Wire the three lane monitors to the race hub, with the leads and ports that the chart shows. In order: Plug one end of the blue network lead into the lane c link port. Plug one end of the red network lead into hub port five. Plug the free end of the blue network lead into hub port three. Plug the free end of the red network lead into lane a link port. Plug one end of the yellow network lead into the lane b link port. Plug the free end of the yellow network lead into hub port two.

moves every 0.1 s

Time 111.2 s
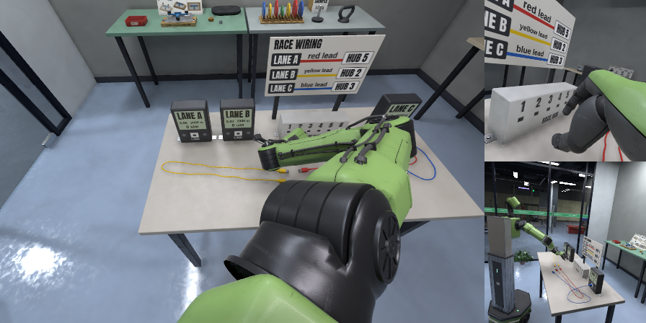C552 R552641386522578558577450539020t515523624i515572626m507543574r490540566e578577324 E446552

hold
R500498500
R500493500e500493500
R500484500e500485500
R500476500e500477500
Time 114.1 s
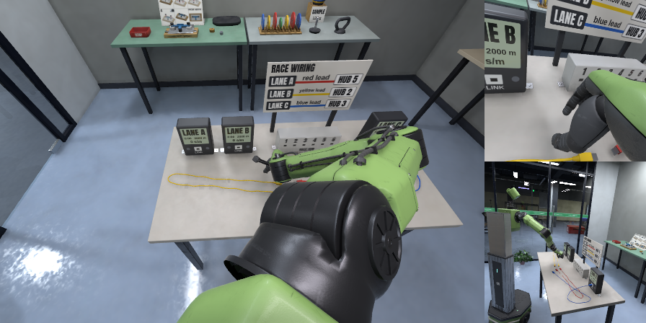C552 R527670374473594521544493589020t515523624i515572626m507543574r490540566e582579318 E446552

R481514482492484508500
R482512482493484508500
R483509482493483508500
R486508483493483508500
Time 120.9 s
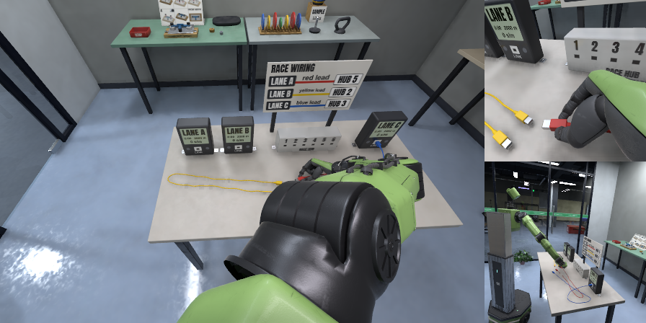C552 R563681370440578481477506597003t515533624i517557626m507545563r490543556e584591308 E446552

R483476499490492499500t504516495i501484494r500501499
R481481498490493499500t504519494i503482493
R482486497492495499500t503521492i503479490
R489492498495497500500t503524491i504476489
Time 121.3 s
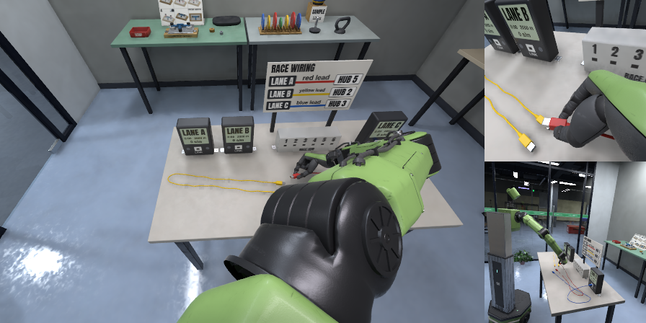C552 R556674368444576466469518593003t517533624i516557626m507545562r490543556e586579314 E446552

Rt502516495i501483493
Rt501512496i502487495
hold
B501500499
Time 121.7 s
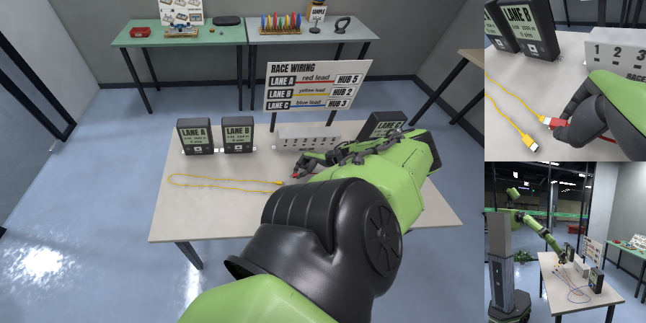C552 R556673368444575466469519593004t517532624i516557625m507545562r490543556e585578315 E446552

B504500492
B510500477
B517499460
R501501500 B523499449
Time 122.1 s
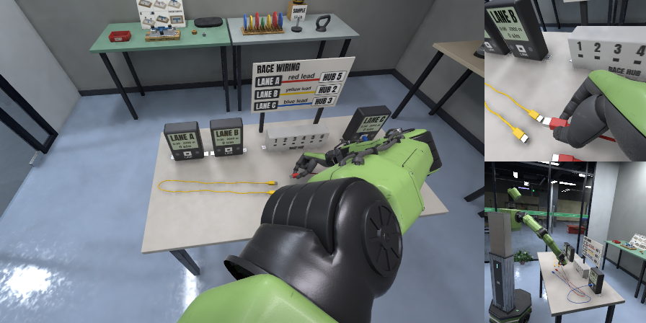C552 R556673368444575466469519593004t517532624i516557625m507545562r490543556e584578316 E446552

B527499444
R500500500 B528499442
B526499444
B522500453
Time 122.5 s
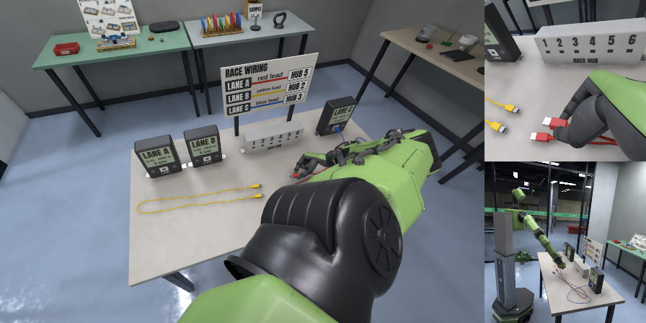C552 R557673368444575466469519593004t517532624i516557625m507545562r490543556e585578315 E446552

B516500467
R499500500 B508501483
B502501490
R499499500 B499501485
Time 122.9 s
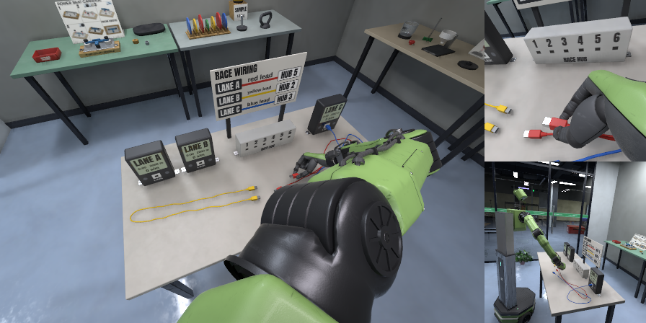C552 R556673368444575466469519593004t517532624i516557625m507545562r490543556e585579315 E446552

B499501476
R501500499 B500501479
hold
hold
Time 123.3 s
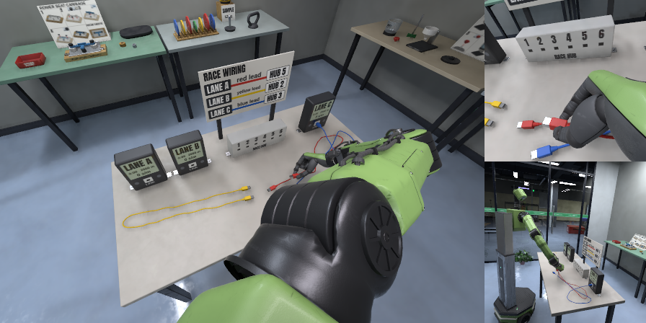C552 R556673368443575466469519593004t517532624i516557625m507545562r490543556e585578315 E446552

hold
hold
hold
hold
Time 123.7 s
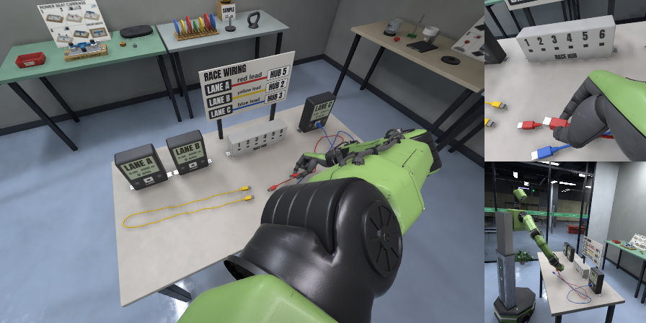C552 R556673368444575466469519593004t517532624i516557625m507545562r490543556e585578315 E446552

hold
R499500502500501499500 B500500500
R496501512500506497500
R493503523501511494500
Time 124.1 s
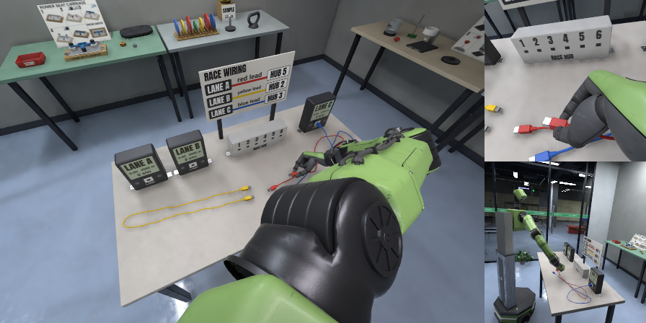C552 R555674371444577469474520595004t517532624i516557625m507545562r490543556e585578316 E446552

R491504530502514492500
R491504530503515491500t501515496i502486495
R491503528504515491500t501517494i503483493
R492502526505515491500t502520493i504480492
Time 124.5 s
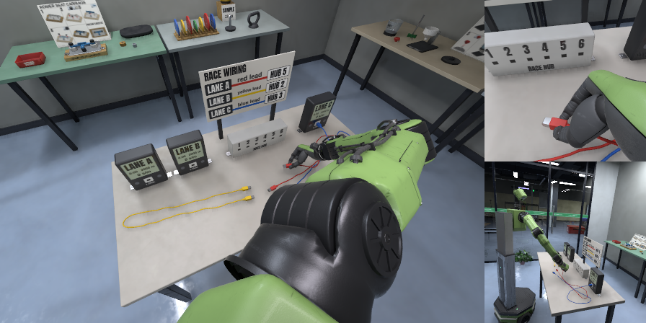C552 R552676384449584484497517598004t517532624i516557625m507545562r490543556e583576319 E446552

R493501523505515492500t501517494i503483493
R494501520506516493500t501514496i502485494
R494502517506516495500t501512497i498486495
R494502515506517496500t502514496i501485494
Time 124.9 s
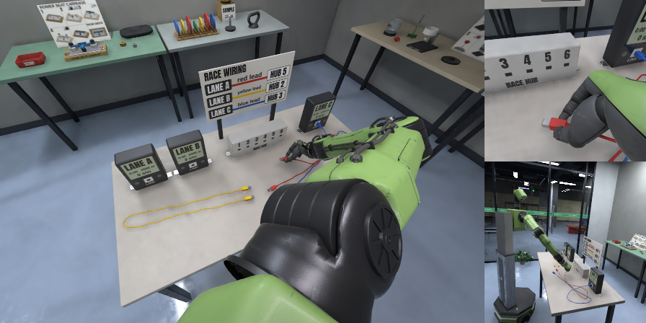C552 R550676393455589502520509598004t516532624i516557626m507545562r490543556e582575320 E446552

R495501513506517497500t502513496i501487495
R496501512506517499500
R496502510506517500500
R496503509506518501500
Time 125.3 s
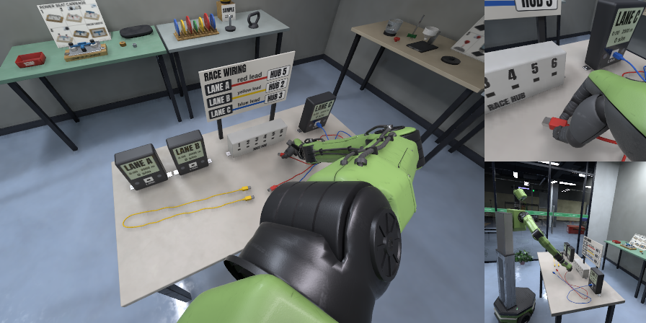C552 R549677398458589520544500590004t517532624i516557625m507545562r490543556e581580319 E446552

R496502509505518502500
R496502510505517503500
R496501510504517503500
R496502510504518503500
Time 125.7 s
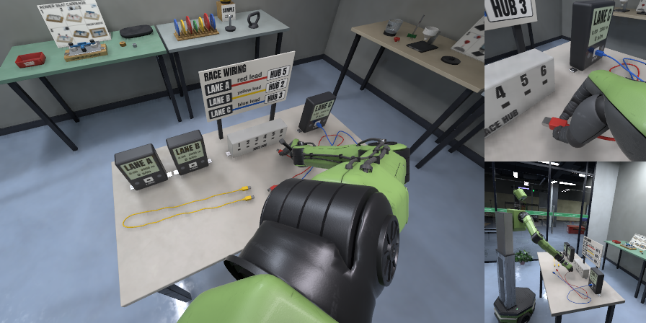C552 R548677403462585536565497576004t517532624i516557625m507545562r490543556e579588316 E446552

R496501510504518503500
R496501510503517504500
R496500511503517504500
R495501511503518505500
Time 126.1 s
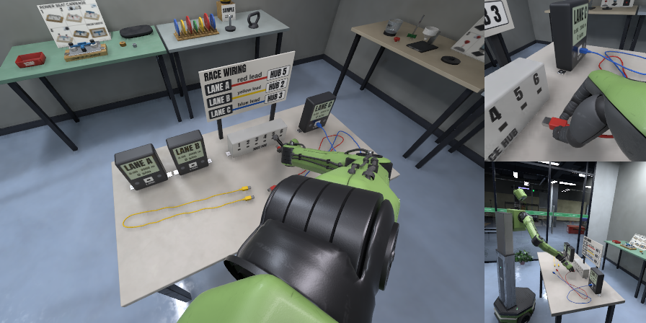C552 R546678407468581548582499557004t517532624i516557625m507545562r490543556e573597315 E446552

R495501512503518505500
R494500512502516505500
R493500514501511504500
R493499515501506502500
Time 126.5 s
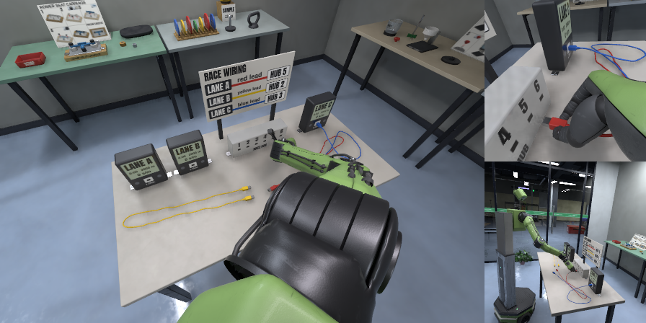C552 R544678413473578556592503540004t517532624i516557625m507545562r490543556e565603316 E446552

R494499514500503500500
R495499510
R497499505
hold
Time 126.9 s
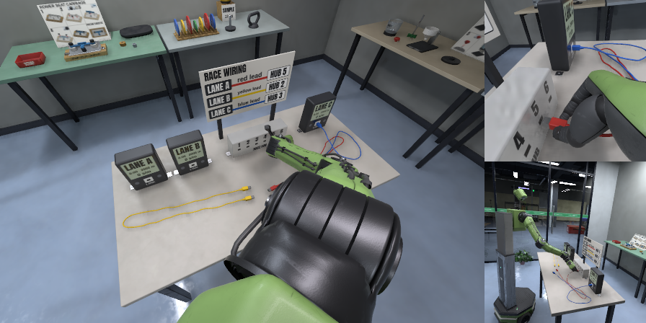C552 R542678416474579556592503539004t517532624i516557625m507545562r490543556e559605318 E446552

Rt500513496
hold
hold
R500499502498498496500
